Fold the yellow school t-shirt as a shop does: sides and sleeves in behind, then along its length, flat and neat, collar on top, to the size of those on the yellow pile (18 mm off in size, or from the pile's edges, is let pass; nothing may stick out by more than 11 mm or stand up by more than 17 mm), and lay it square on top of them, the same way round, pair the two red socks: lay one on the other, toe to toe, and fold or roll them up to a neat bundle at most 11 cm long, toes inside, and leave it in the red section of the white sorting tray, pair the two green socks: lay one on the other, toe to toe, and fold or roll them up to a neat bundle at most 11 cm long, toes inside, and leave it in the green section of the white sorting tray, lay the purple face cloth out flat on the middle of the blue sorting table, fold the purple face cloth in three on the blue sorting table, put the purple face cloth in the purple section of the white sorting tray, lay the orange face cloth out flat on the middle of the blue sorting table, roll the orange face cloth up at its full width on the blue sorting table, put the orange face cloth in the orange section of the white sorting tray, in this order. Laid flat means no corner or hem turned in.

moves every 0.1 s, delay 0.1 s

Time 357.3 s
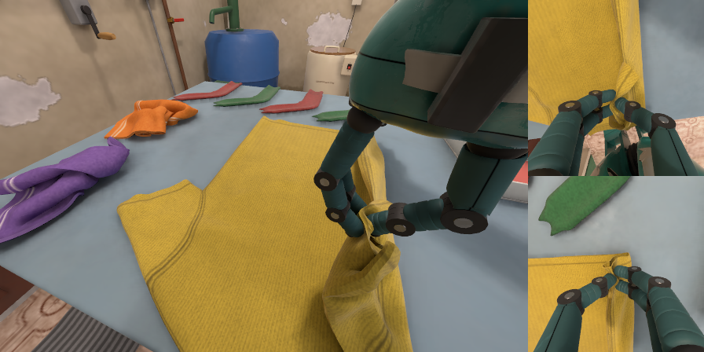C541 R555543346504599513594500466000t500492644i512506645m488506645e592458282 L520534275499600500581501442000t500507643i512493645m488493645e452445287 E500541

R493507502501500500500 L484517505500512500500
R494507502 L487518504500512500500
R496507502 L489519503500512500500
R497507501 L492520502500511499500e496509502
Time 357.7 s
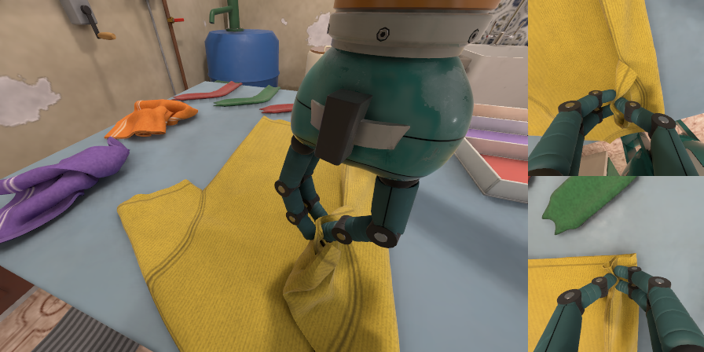C541 R552546347505599513594500466000t500492644i512506645m488506645e590460283 L513541277499600500570500429000t500507643i512493645m488493644e447449289 E500541

R498507501 L494520502500511499500
R499507501500500499500 L497519501500511500500
L498512501500507500500
hold
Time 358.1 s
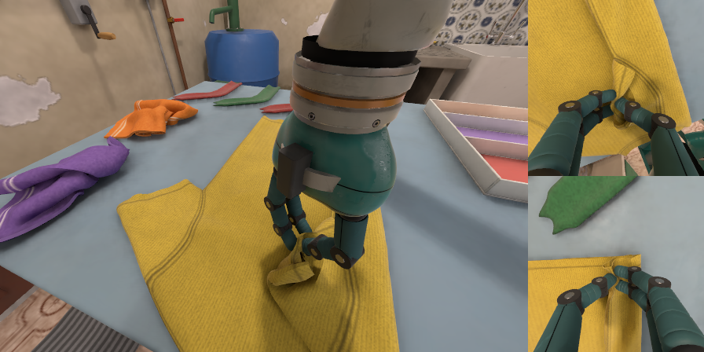C541 R552549347505599513594500466000t500492644i512506645m488506645e589461283 L511548278500600500559500419000t500507643i512493645m488493644e447453289 E500541

L500500500
hold
E499502
E486517
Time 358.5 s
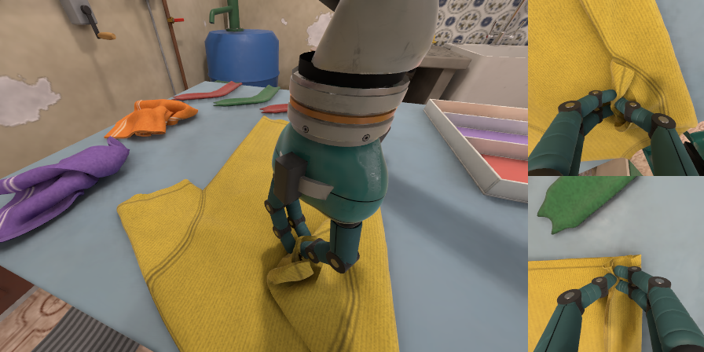C541 R552549347505599513594499466000t500492644i512506645m488506645e588461284 L511549278500600500557500418000t500507643i512493645m488493644e447453289 E500541

E467538
E453554
E457549
hold
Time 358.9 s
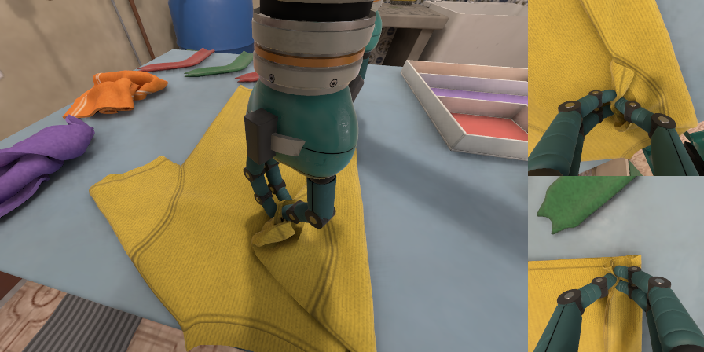C551 R533545356503599514598499481000t500492644i512506645m488506645e579458299 L503546281500600500569500428000t500507643i512493645m488493644e438450283 E491552

hold
hold
hold
hold
hold
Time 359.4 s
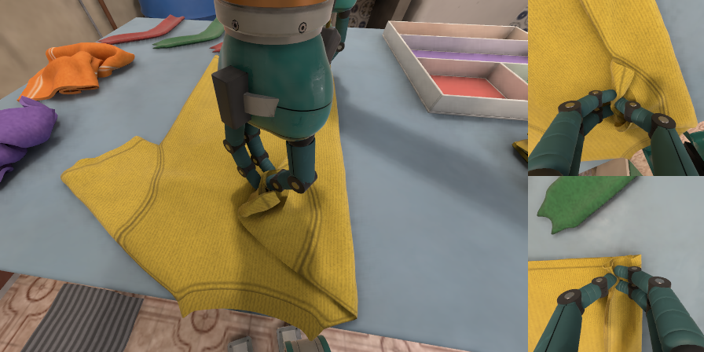C554 R527544358503599514599499485000t500492644i512506645m488506645e576457303 L501545282500600500572500431000t500507643i512493645m488493644e436449281 E489554

hold
R497500500t500504498i500497499m500496499 L498500502t500496499m500502500
R494500500t500500499i500501500m500501500 L496500504t500502501i500498501m500497501
R492500501t500491501i500510501m500510501 L494500505t500510502i500491501m500491501
R493500502t500494502i500507501m500507501 L493500506t500509502i500493501m500492501
R493501502t500486502i500514501m500514501 L492500507t500514501i500488501m500487501
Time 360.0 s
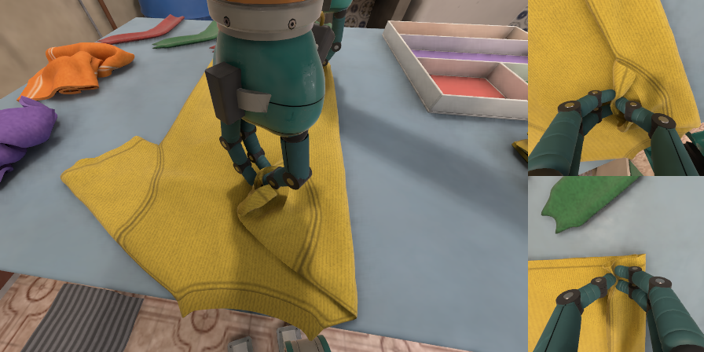C554 R525544358503599514599499485005t500488644i512510646m488510646e573457304 L499545284500600500572500431007t500512644i512488646m488489645e434449280 E489554

R492501502 L491500508t500509501m500491501
R491501501i500508500m500508500 L489500509
R490500501 L487500509
R490499502 L487500509
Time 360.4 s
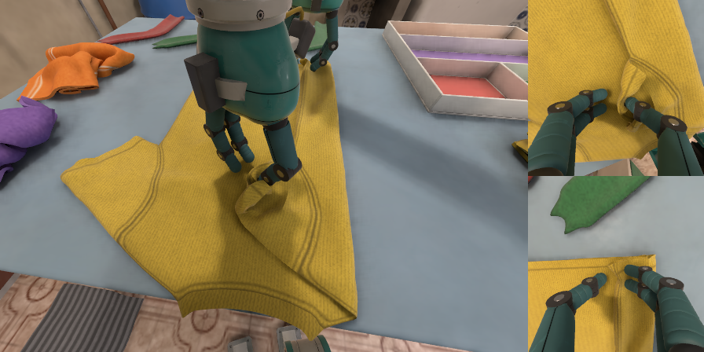C554 R521545359503599514599499485027t500477646i512521647m488521647e570458304 L495545287500600500572500431027t500523646i512479647m488479647e430448280 E489554

R490498501 L486499509
R491497501 L487497509
R491495501 L489495507
R492491501 L491491505
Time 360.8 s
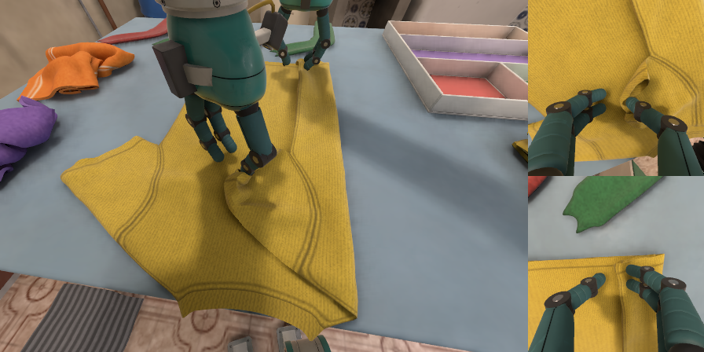C554 R517544360503599514599499485028t500477646i512522647m488522647e566458304 L489544291500600500573500431027t500523646i512478647m488478647e425448279 E489554

R494485500 L493487504
R496481500 L496482504
R498480500 L498480503
R499487501 L499487502
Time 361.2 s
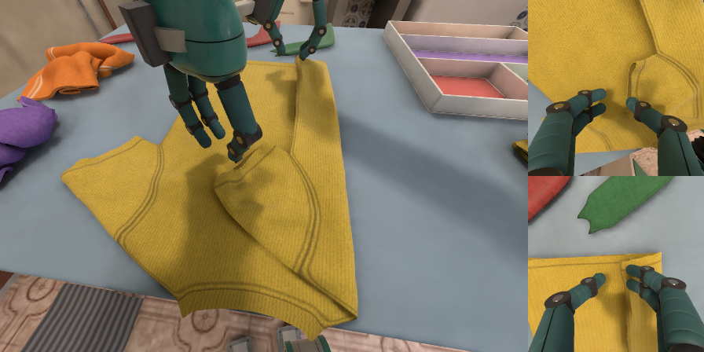C554 R515537360503599514599500485028t500477646i512522647m488522647e566454304 L487537293500600500572500431027t500523646i512478647m488478647e422443277 E489554

R500496500
hold
hold
L500499500
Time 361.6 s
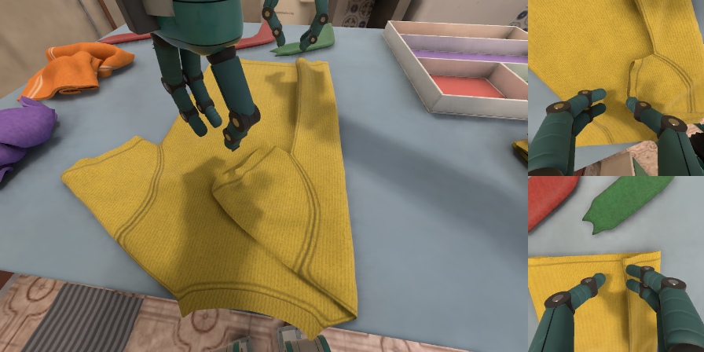C554 R515535360503599514599499485028t500477646i512522647m488522647e566454304 L487535293500600500572500431027t500523646i512478647m488478647e422443277 E489554

hold
B501502500
B503508500
B506516501
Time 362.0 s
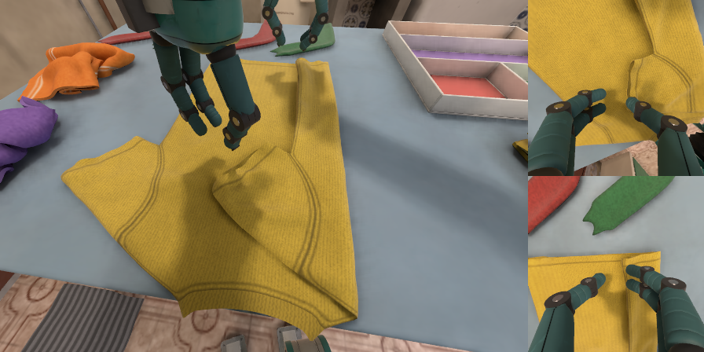C554 R515535360502599514599500485028t500477646i512522647m488522647e566454304 L486535293500600500572500431027t500523646i512478647m488478647e421442277 E489554

B509524502
B512529502
B512531501
B511529501
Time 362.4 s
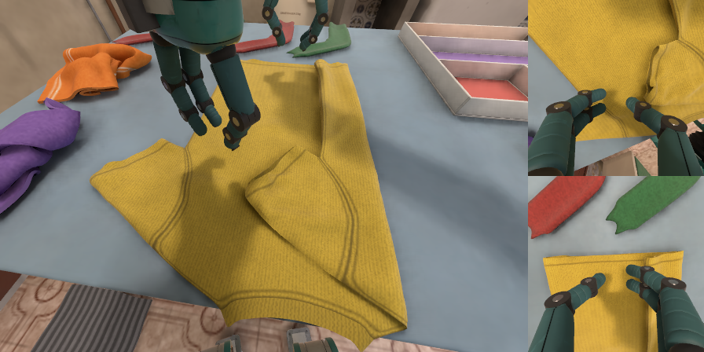C554 R515535360503599514599499485028t500477646i512522647m488522647e566454304 L487535293500600500572500431027t500523646i512478647m488478647e422442277 E489554

B510525501
B507518501
L501500500 B504510501
hold
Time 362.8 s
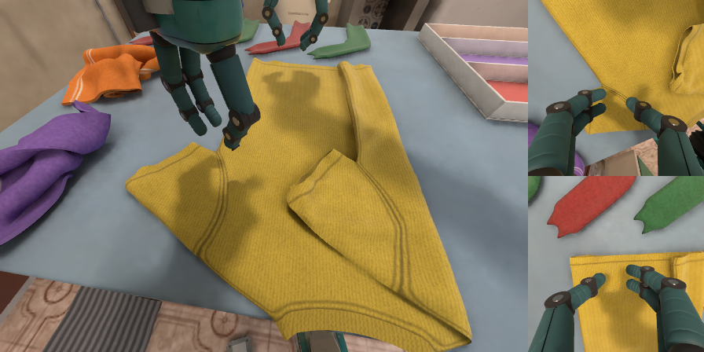C554 R515535360503599514599499485028t500477646i512522647m488522647e567454304 L487535293500600500572499431027t500523646i512478647m488478647e423443277 E489554

hold
hold
hold
hold
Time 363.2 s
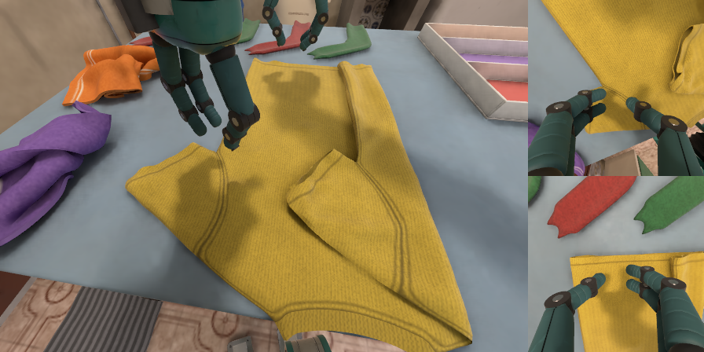C554 R515535360503599514599499485028t500477646i512522647m488522647e566454304 L486535293500600500572500431027t500523646i512478647m488478647e422443277 E489554

hold
hold
hold
R495501501t500496500i500504500m500504500 L494500499t500504500i500496500m500496500
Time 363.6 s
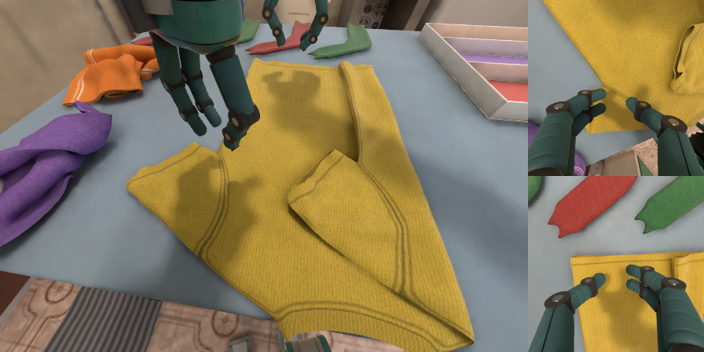C554 R515535360503599514599499485028t500477646i512522647m488522647e566454304 L486535293500600500572500431027t500523646i512478647m488478647e422443277 E489554

R489501502501500500500 L488501498
R483502502502500500500 L482502497
R479501503 L478502496m500498500
R478501502502501500500 L476501497
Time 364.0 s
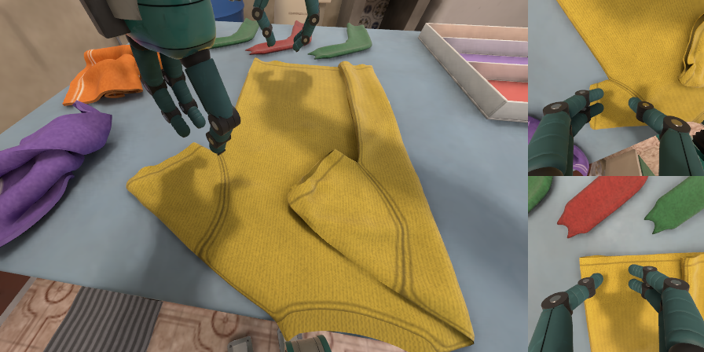C554 R508536361503599516599500485036t500473646i512526647m488526647e560455304 L479536292500600500572500431035t500527646i512475647m488475647e416442275 E489554

R477501502502501500500 L476500498
R479501502502500500500 L478500498
R483501502502500500500 L482500498500499500500
R487501502502500500500 L486500498
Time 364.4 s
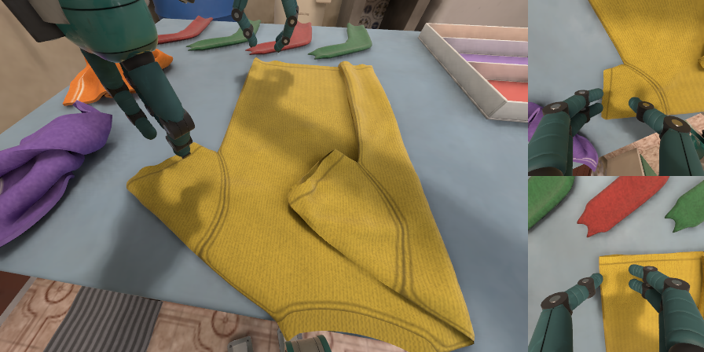C554 R500536362503598519599500485036t500473646i512526647m488526647e552457304 L470536291500600500573500431035t500527646i512474647m488474647e408441271 E489554

R491500501 L490500498
L494500499
hold
R500500500
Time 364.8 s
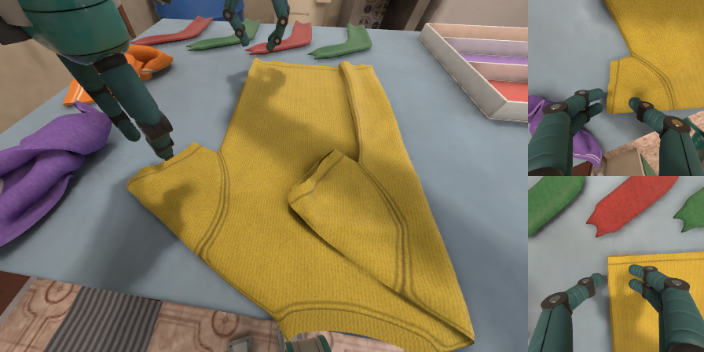C554 R497536362503598519599500485036t500473646i512526647m488526647e550458304 L467536291500600500573500432035t500527646i512474647m488474647e405441269 E489554

hold
hold
R500503500500500499500 L501503500500501500500
R500506500500500498500 L502506500
R500510499500500497500 L502510499499502499500
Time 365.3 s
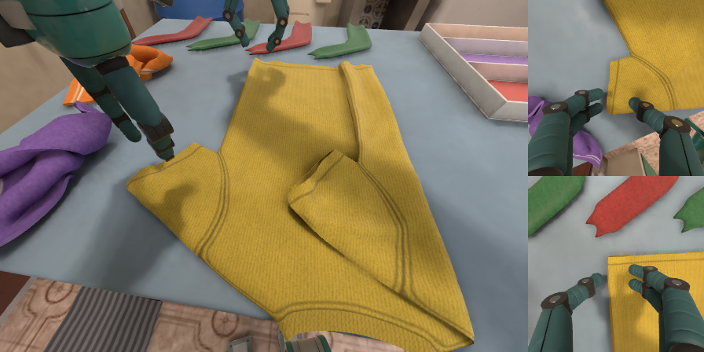C554 R497537362504598519599499485036t500473646i512526647m488526647e548458303 L468537291500600500572500431035t500527646i512474647m488474647e406442270 E489554

R500512498500500496500 L502512499499503499500
R500514499499500496500 L501514499499502499500e503507503
R500514500499500497500 L500514499499501499500
R500512500 L499512499
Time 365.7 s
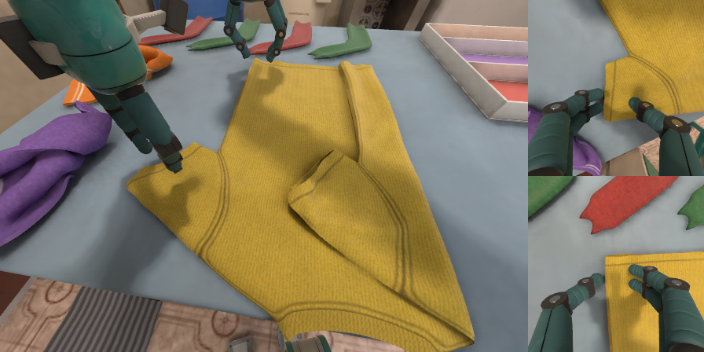C554 R497543362509598518599494485036t500473646i512526647m488526647e544462302 L468543290502600498570497429035t500527646i512474647m488474647e407445271 E489554

R500510500 L500509500500501500500
R500507500 L500507501
R500505500 L500506500
R500503501
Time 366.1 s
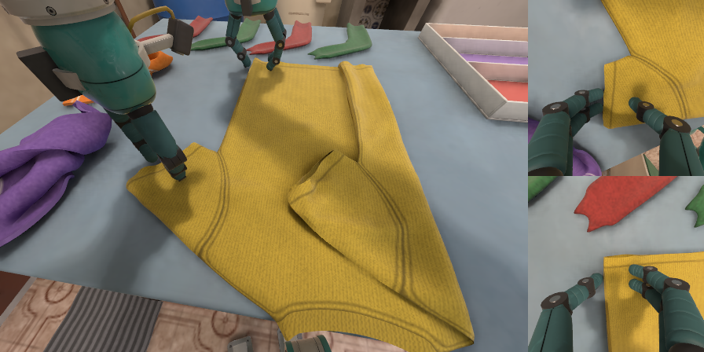C554 R497546362510598518599493485036t500473646i512526647m488526647e543465302 L468546290502600498570497428035t500527646i512474647m488474647e407448271 E489554

L500501500
hold
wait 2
R500501500 L500502500
R500503500
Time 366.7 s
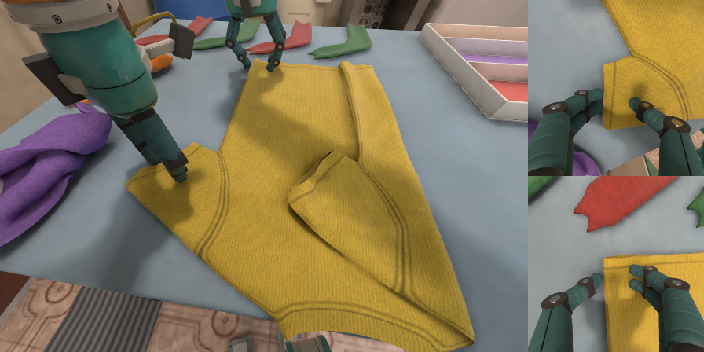C554 R497546362510598518599493485036t500473646i512526647m488526647e543465302 L468546290502600498570497428035t500527646i512474647m488474647e407448271 E489554

R500504501 L500503500
L500503500
Rt500499500 L500503500
L500503500t500501500
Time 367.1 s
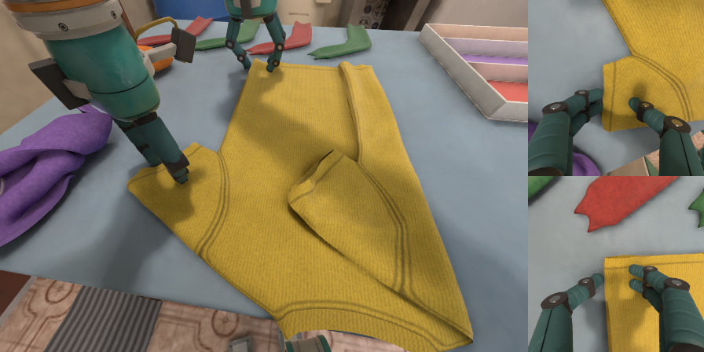C554 R497547362509598518599494485036t500473645i512526647m488526647e542466302 L468547291502600498570498428035t500527645i512474646m488474646e407449272 E489554

hold
Li500499500
hold
L500503500
R501503500t500501500i500498500m500498500 Lt500498500i500501500m500501500
R503502500t500505499i500496499m500496499 L501502499t500494499i500504500m500504500
R504502500t500508498i500494498m500494498 L502502498t500491498i500507499m500507499
R504502500t500510497i500493498m500493498 L502502498t500491497i500507498m500508498
R503501500t500508498i500494499m500494499 L502501497t500492498i500507499m500507499
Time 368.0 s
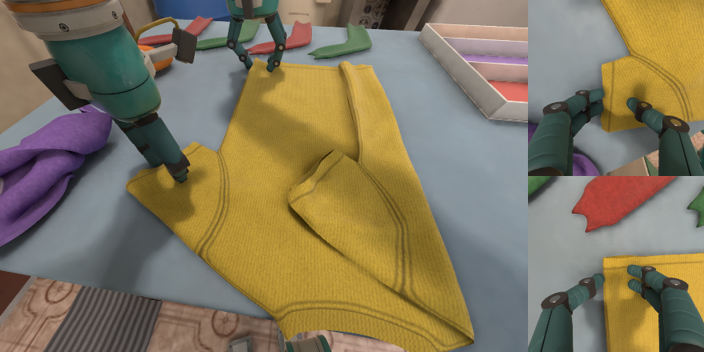C554 R498547362509598518599493485026t500478644i512521645m488522645e544465302 L469547290502600498570498428025t500520644i512478646m488478646e408449272 E489554

R502501500m500495500 L502501497i500505499m500506499
R502501500t500504500i500496500m500495500 L502501498t500496500i500504500
R503502499t500500501i500499501m500498501 L502501498t500496500i500504500m500504500
R503502499 L502502498i500504500m500503500
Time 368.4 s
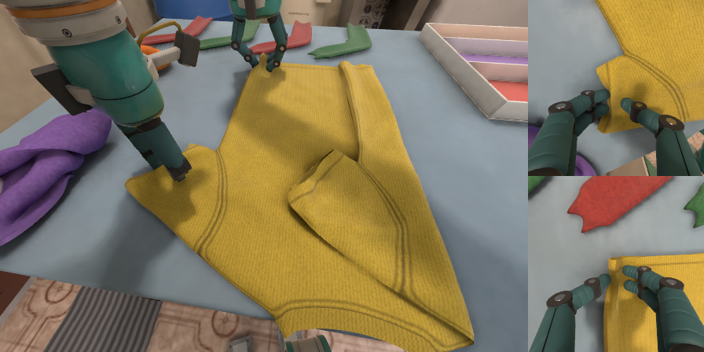C554 R499547362510598519599493485014t500485643i512516645m488517645e545465303 L470548289502600498570497428013t500514643i512484645m488484645e408449272 E489554

R503503500t500499501 L502503498t500497500i500504500m500504500
R504503500t500501501i500498500m500499501 L502502498t500497499i500504499
R504503500t500502500i500497500m500499501 L502503498t500497500m500504500
R504503500t500504499i500496499m500499501 L502503498t500497500i500503500
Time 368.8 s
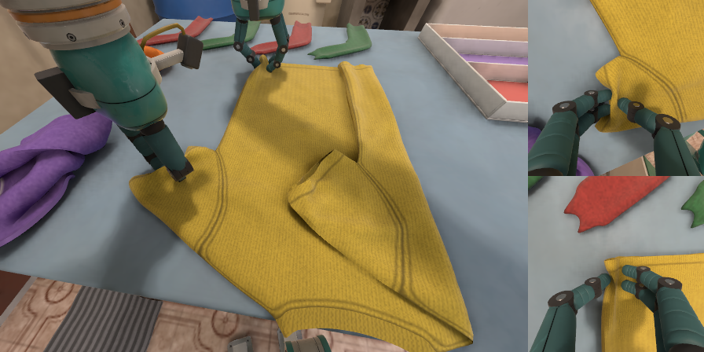C554 R500547362509598519599493485013t500484644i512516646m488514644e546465303 L470548288502600498570497428006t500510642i512488645m488488645e409449272 E489554

R504503500t500505499i500495499m500498501 L502502497
R504503500t500506498i500495498m500498500 L502502497t500498500i500503500m500503500
R504503500i500496499 L503502497t500498500
Rt500504499i500497500m500499501 Li500503499m500504499
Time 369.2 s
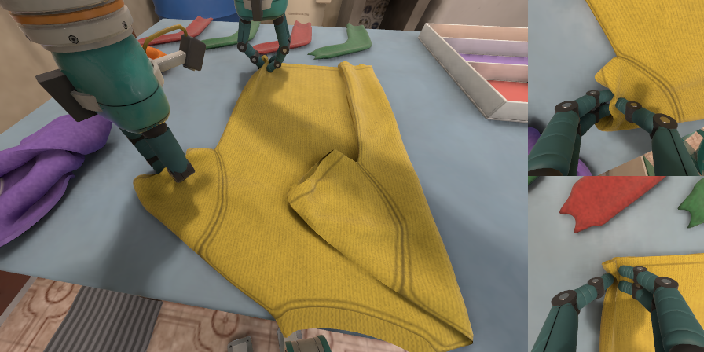C554 R502547362509598518599493485003t500490643i512510644m488509643e548464303 L471548287502600498570498428000t500507642i512490645m488490645e409449273 E489554

R502502500i500498500 Lt500498499i500503499
Ri500498500 Li500504499
R501503500t500503499i500497499m500499501
Rt500504499
L500503499t500497500
hold
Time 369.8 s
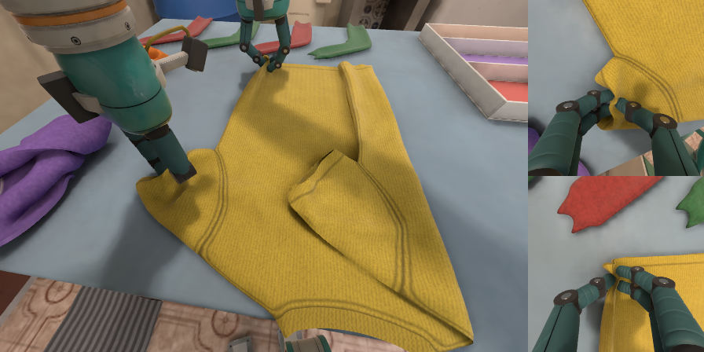C554 R502547362509598519599494485000t500491643i512508644m488507644e548464303 L472548287502600498570498428000t500507642i512491645m488490645e409449273 E489554

Ri500497500
Rt500504499 L500502500m500504499
Ri500497499m500499500 Li500504499
Rm500498501
Rt500505498m500498500 Lt500497499
Ri500497499
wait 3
R501498500 L501492499500495500500
R502493500 L502482499500491500500
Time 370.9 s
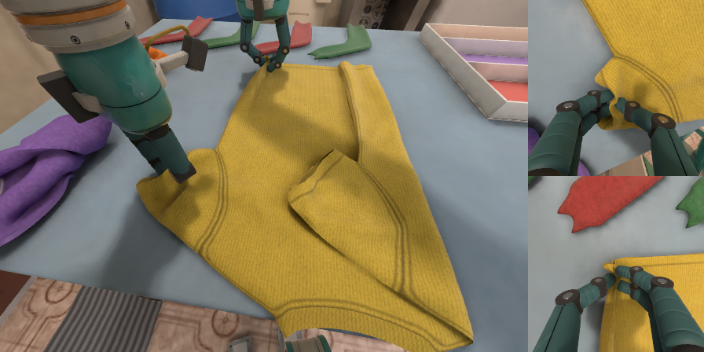C554 R502547362509598518599493485000t500492643i512508645m488507644e548464303 L472547287502600498570497429000t500507643i512491645m488490645e409449273 E489554

R503491500i500496499m500497500 L505476500500489500500i500504499m500504499
R503492500t500502500i500498500m500499501 L508477499500489500500i500504499
R503494499500500501500t500499501i500500501m500501501 L510479499500489501500m500504499
R503494499 L512480499500489501500
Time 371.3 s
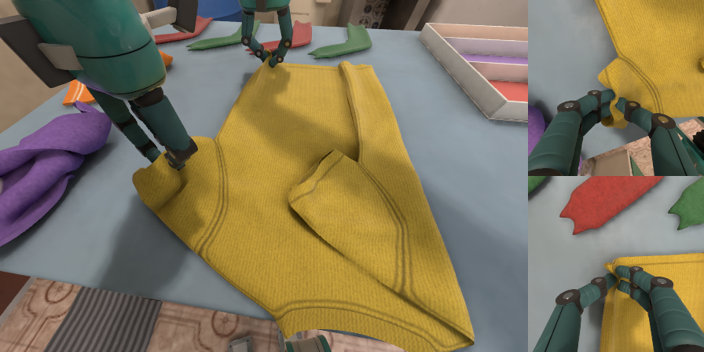C554 R503544361509598519599493485000t500492644i512508646m488508645e551461304 L474538286502600499581498441000t500507643i512491645m488491645e410443272 E489554

R504494500t500501500i500499500m500499500 L515482498499489500500t500495499i500504499m500505499
R506494500 L518483497500489500500t500495498
R506495499500500501500 L520485497500489500500i500505498
R507496499t500502500i500498499 L521487497500489500500t500494498m500505498
